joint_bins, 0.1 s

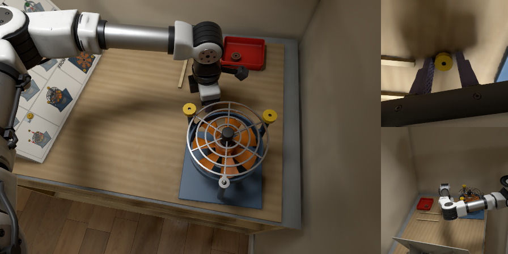R joints -20 87 103 107 96 79 -7, 640 -257 25, 0 0 -100, -98 -17 0, 36. Torso joints 667. Base. Camera 274 -255 605, 44 7 -90, 2 -100 -6

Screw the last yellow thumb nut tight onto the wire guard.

128 128 128 128 128 128 128 0 128 128 128 128
